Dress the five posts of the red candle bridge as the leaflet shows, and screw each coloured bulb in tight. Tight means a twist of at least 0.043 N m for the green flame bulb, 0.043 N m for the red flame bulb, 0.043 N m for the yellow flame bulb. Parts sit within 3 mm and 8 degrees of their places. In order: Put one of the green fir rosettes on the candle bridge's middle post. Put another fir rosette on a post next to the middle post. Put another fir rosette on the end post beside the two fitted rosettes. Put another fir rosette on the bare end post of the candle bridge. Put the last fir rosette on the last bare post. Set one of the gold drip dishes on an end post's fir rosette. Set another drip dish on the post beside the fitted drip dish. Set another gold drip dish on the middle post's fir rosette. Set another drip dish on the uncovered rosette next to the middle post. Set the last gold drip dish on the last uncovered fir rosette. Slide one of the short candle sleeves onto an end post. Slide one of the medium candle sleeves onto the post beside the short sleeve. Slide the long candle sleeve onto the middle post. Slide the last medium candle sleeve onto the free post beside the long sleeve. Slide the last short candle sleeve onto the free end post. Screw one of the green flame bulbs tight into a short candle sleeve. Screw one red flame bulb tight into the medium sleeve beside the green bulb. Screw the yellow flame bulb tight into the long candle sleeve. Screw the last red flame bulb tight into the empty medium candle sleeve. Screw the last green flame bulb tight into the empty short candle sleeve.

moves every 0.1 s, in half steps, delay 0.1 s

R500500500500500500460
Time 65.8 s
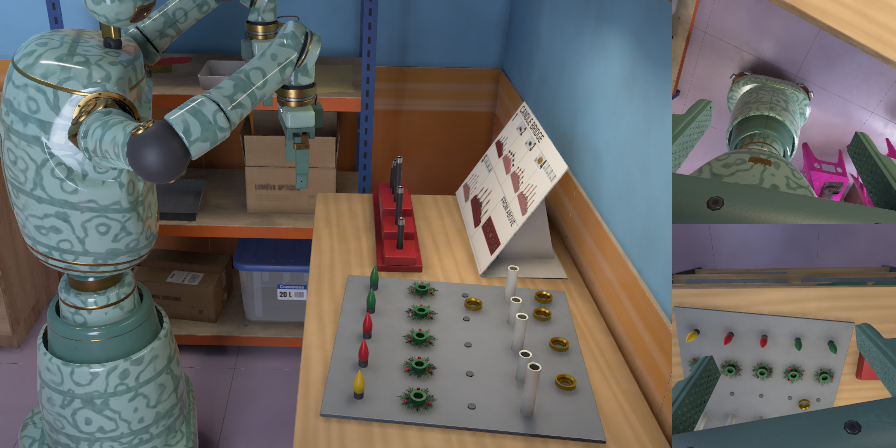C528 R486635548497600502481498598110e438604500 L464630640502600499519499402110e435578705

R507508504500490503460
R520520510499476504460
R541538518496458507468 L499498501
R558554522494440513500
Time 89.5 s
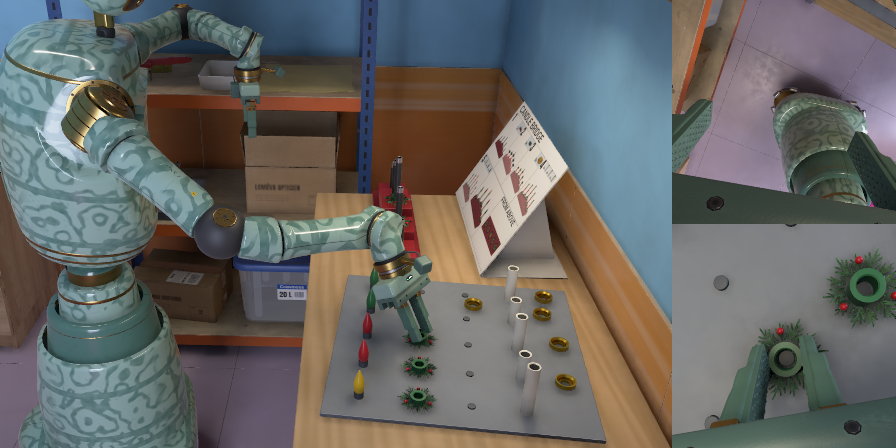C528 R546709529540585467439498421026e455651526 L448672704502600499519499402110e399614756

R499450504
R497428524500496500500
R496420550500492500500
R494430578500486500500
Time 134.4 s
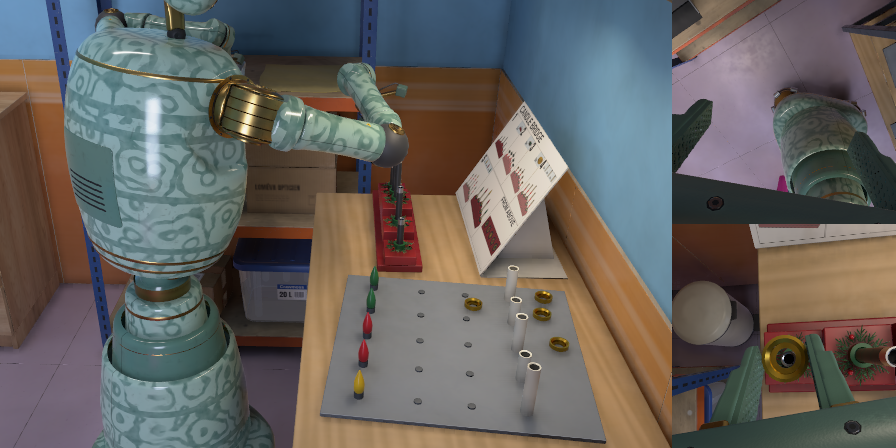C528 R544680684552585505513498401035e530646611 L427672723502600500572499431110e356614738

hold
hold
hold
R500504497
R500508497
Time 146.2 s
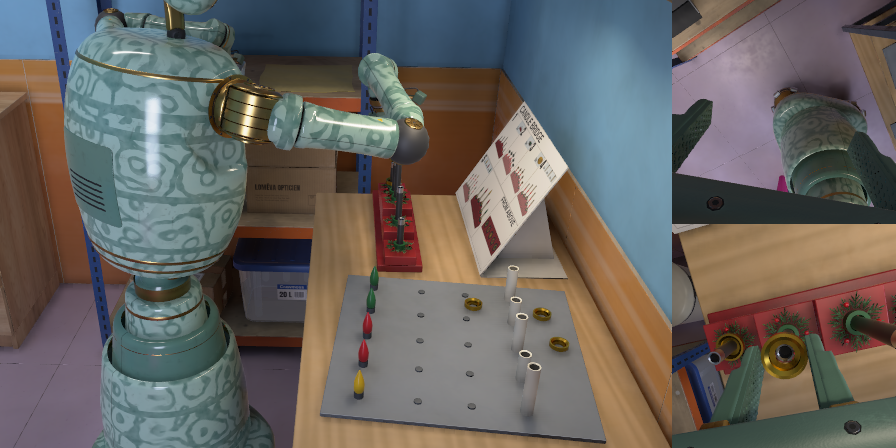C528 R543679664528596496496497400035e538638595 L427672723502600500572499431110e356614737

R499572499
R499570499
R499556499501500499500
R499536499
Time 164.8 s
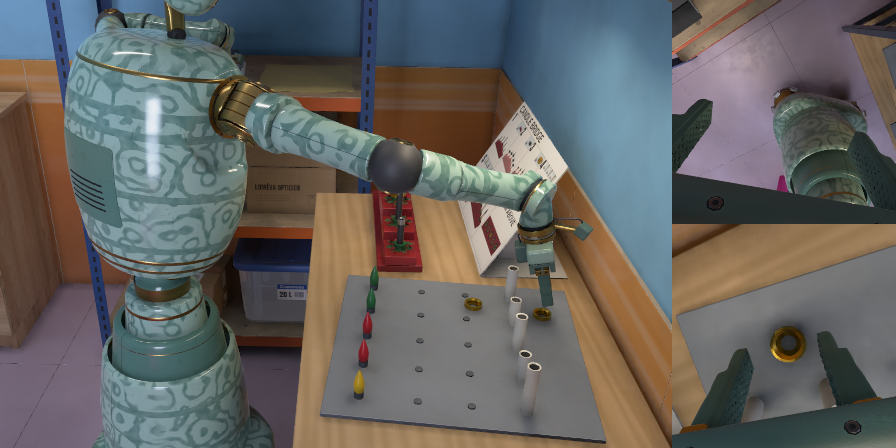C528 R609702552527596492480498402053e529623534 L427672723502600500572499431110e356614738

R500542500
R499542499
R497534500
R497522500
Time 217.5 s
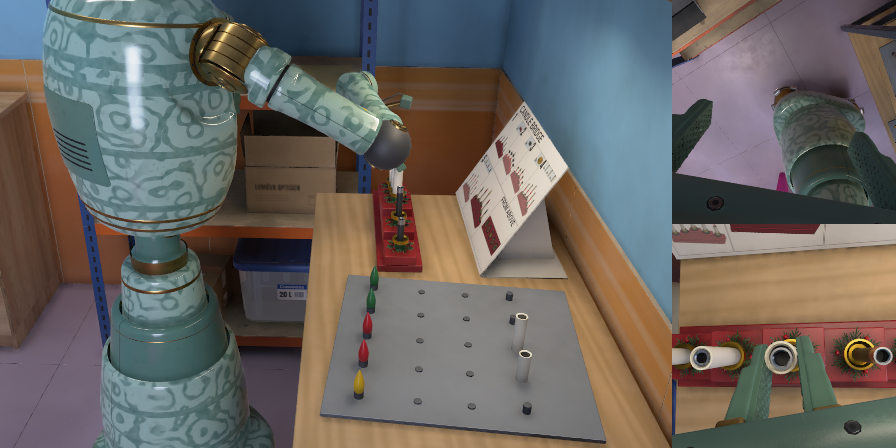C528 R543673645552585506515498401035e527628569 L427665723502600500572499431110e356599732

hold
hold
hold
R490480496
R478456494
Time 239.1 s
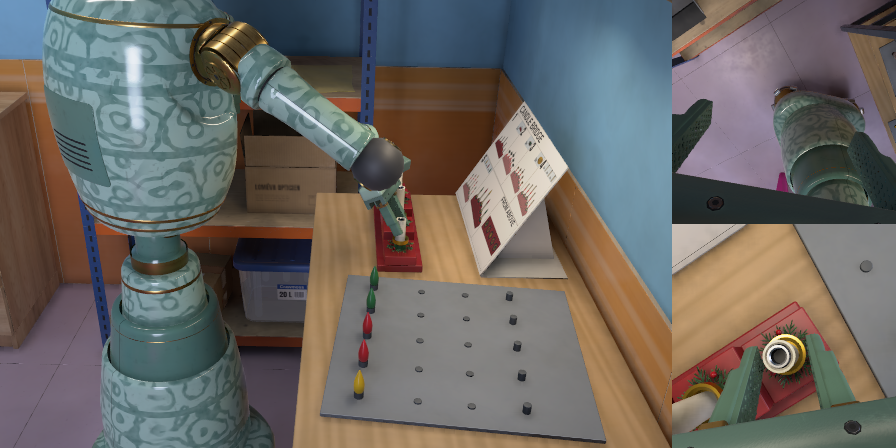C528 R542693604548585479462498408036e522627545 L427665723502600500572499431110e356599732

R474458509
R457434509500498503500
R448426501503498508496
R453450471507494519500
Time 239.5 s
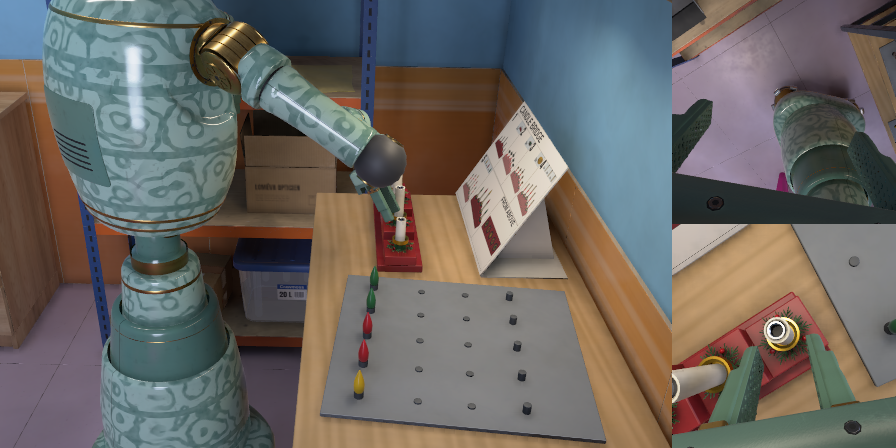C528 R534681606546587481463499407035e523624545 L427665723502600500572499431110e356599732

R463484440509490529500
R474510421509488535500
R484524419509488538500
R489532420511488539500
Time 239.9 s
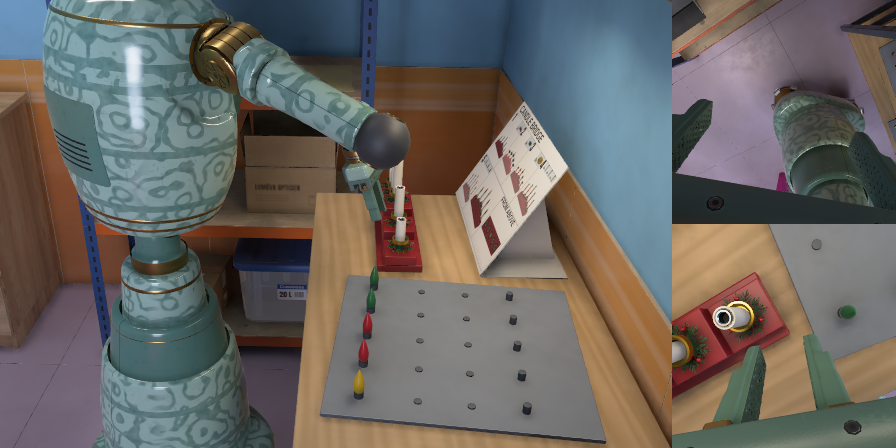C528 R527682592526596489471497404032e521605528 L427665722502600500572499431110e356599732

R492534423510488536500
R495540434509490529500
R497546446507492522500
R497542468504496514500
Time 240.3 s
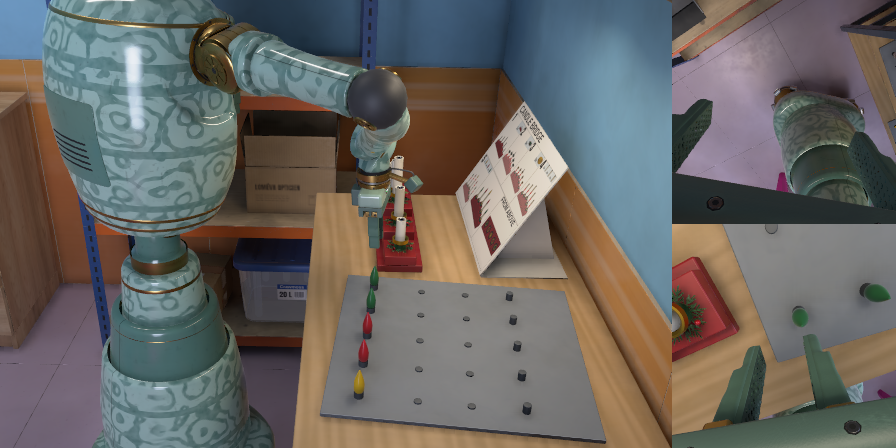C528 R525691578505600497479498402032e519589522 L427665723502600500572499431110e356599732

R498532485502498507500
R498518496
hold
R500500500
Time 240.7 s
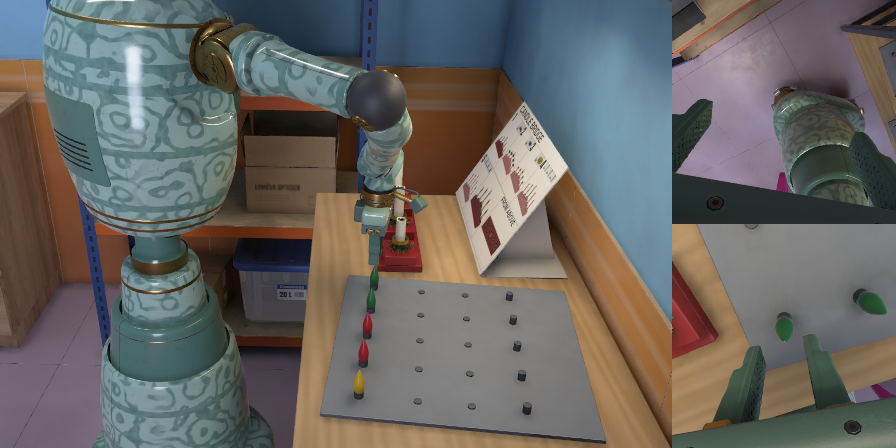C528 R525695576502600497480498402032e519591522 L427665723502600500572499431110e356599732

hold
R499502499
R500516500
R500534500
R500546500
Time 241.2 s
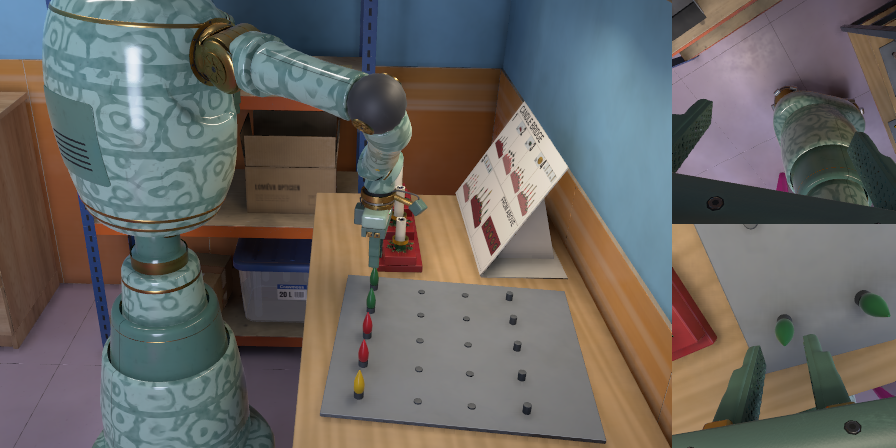C528 R525699576502600497480498402032e519594523 L427665723502600500572499431110e356599732

R501548499
R501540499
R500528497
R499514499
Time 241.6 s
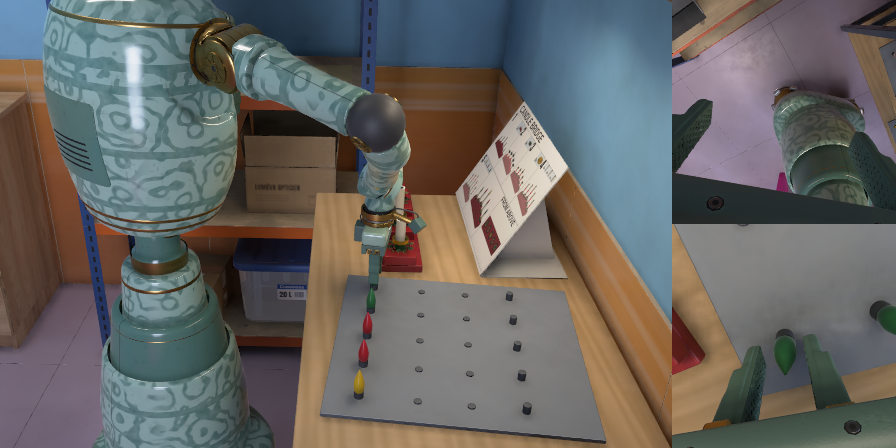C528 R525708576501600497480498402032e519601524 L427665723502600500572499431110e356599732

hold
hold
hold
R500498500500500500482
hold
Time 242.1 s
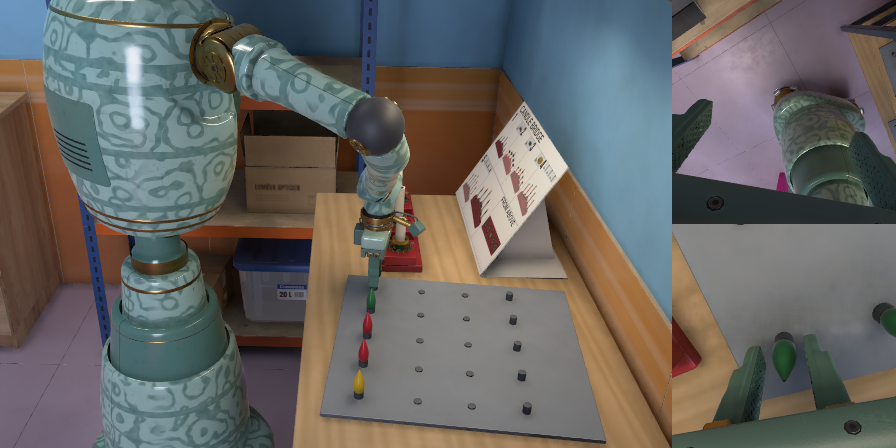C528 R525708576502600497480498402020e519602524 L427665723502600500572499431110e356599732

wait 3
R500500500500500500494
hold
hold
R500476500
R500450500
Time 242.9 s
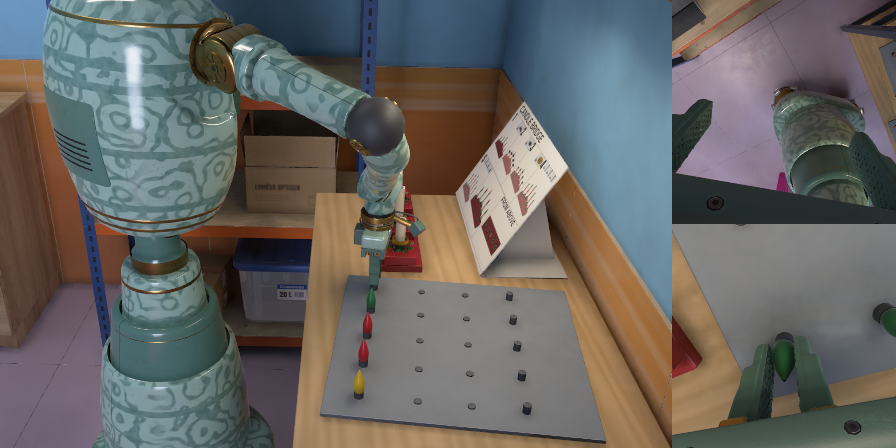C528 R525707576502600497480498402018e519600524 L427665723502600500572499431110e356599732

R501424514500496500500
R499412534500488500500
R499412558500480500500
R497422578500476500500
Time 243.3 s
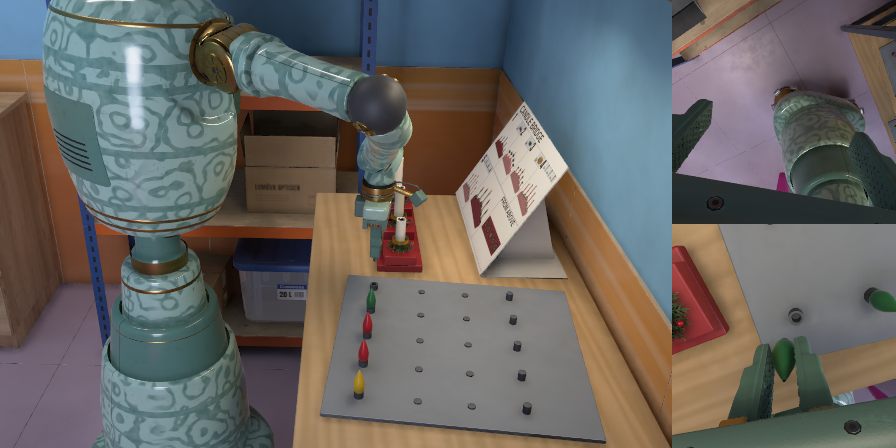C528 R525690583502600498487498401018e519592523 L427665723502600500572499431110e356599732

R498430592499472501500
R497438599499468501500
R497442602500466500500
R500444605500466500500
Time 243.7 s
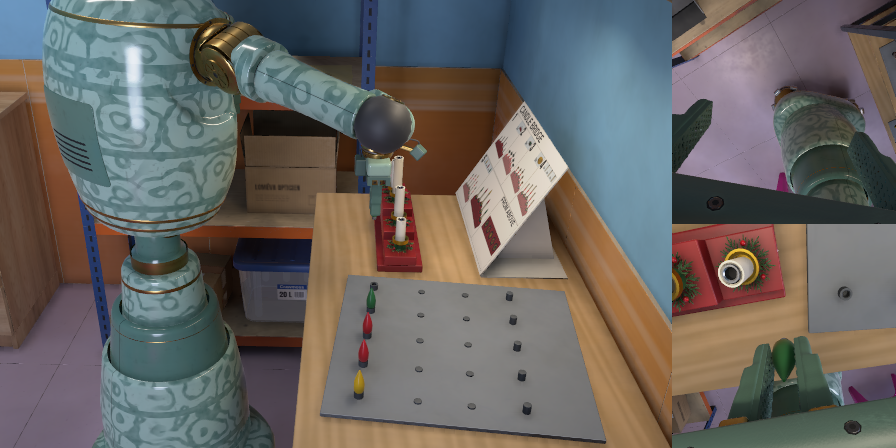C528 R525676603503600498509498400018e523607532 L427665723502600500572499431110e356599732

R502450606500466500500
R503456610500466500500
R507462611501464499500
R512464613501464499500
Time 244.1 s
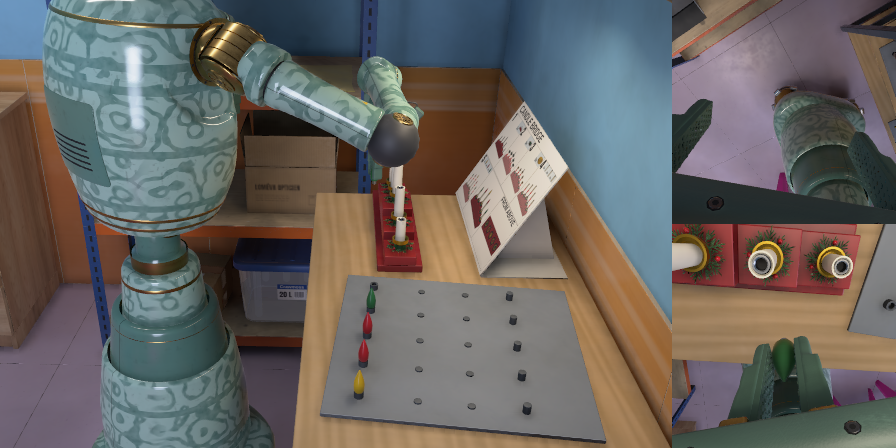C528 R527666626503600498534497406018e529619555 L427665723502600500572499431110e356599732

R516472611501464499500
R519478614501464499500
R523488612503462500500
R529496612503462500500
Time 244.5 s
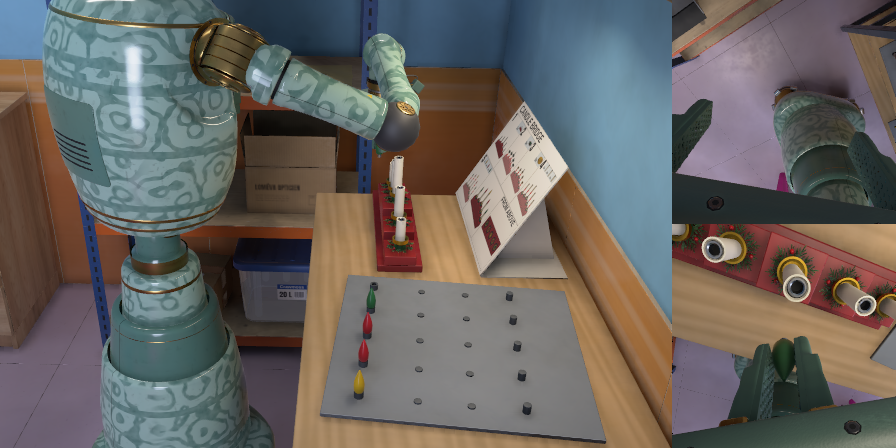C528 R531662650503600499558497419018e530621580 L427665723502600500572499431110e356599732

R533506610501464499500
R534516609501464499500
R534532603504466498500
R532546593504470498500
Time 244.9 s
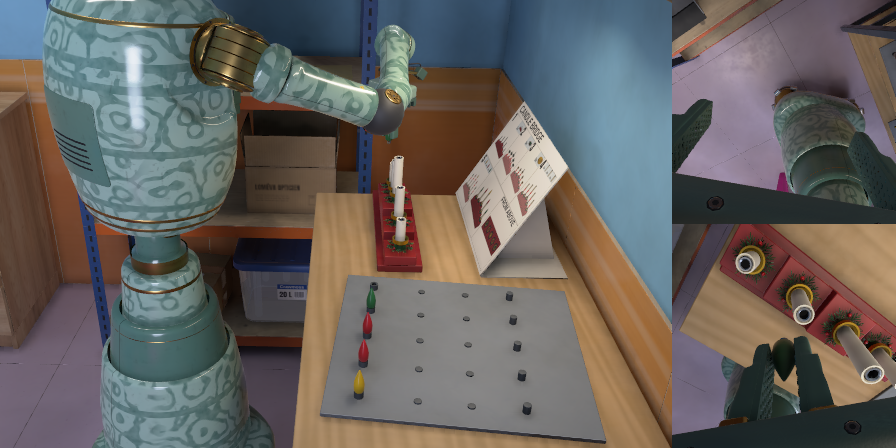C528 R538665673502600500578498437018e523622604 L427665723502600500572499431110e356599732

R524560570503478497500
R515566543501484496500
R508556521
R505542507503498497500
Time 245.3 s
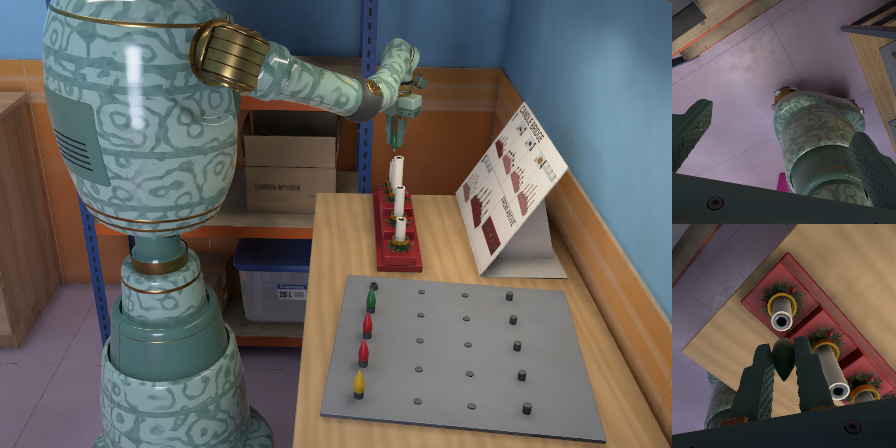C528 R542676684503600499585497447018e516622616 L427665723502600500572499431110e356599732

R503524500
hold
hold
R500516500
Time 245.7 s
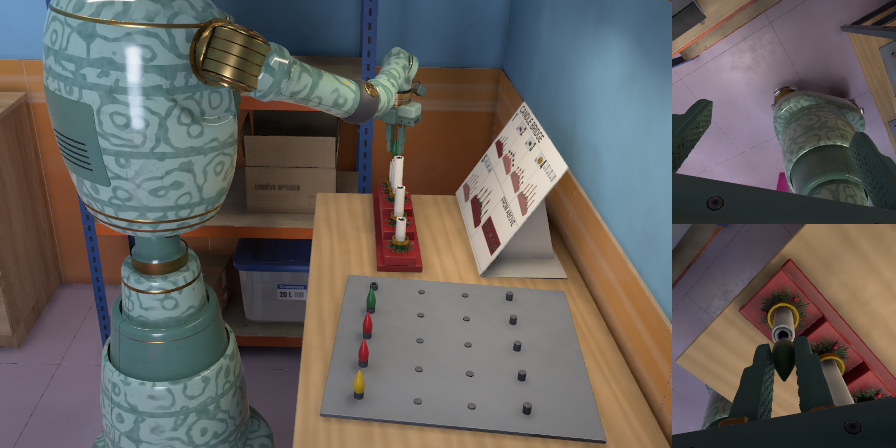C528 R542680684504600501585497447018e514623617 L427665723502600500572499431110e356599732

R500528500
R500522500
R500508500
hold
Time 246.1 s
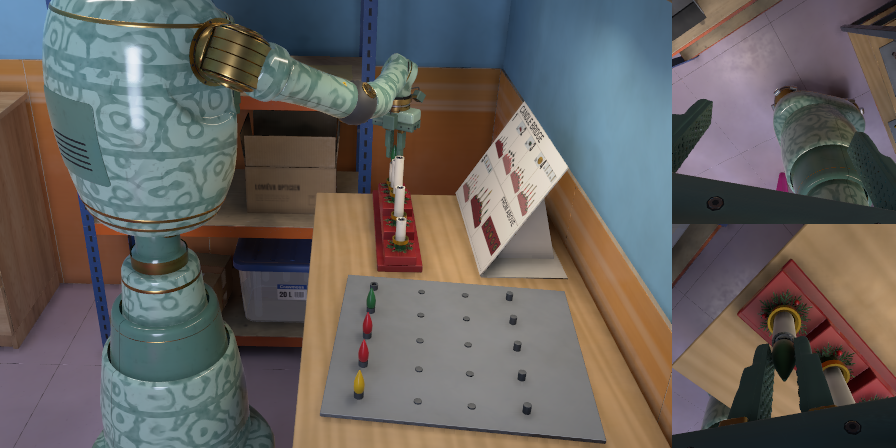C528 R542684684503600501585497447018e513624618 L427665723502600500572499431110e356599732

hold
R501502499500544500500
R501502499500588500500
R501502499500606500500
R500500500500608500500
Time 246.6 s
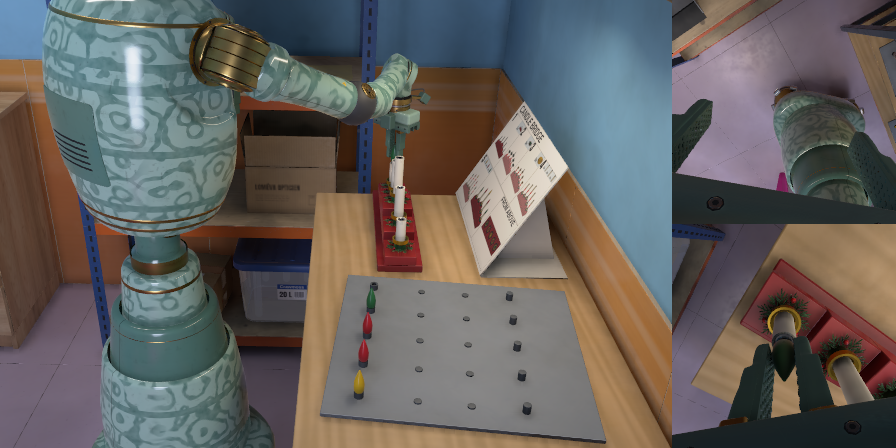C528 R542684684503600499558497418018e513624618 L427665723502600500572499431110e356599732

R500500500500610500500
R500500500501610499500
R500500500501610499500
R500500500500608500500
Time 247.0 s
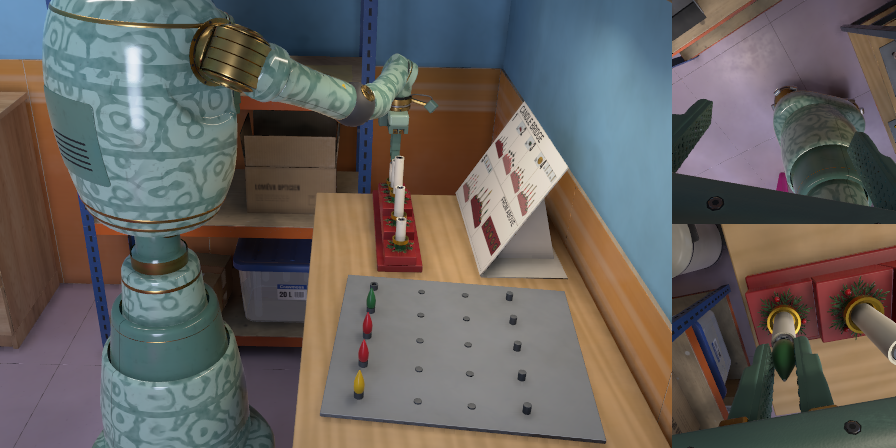C528 R542684683502600497482498402018e512625618 L427665723502600500572499431110e356599732

R500500500500608500500
R500500500501608499500
R500500500501610499500
R501500501500608500500
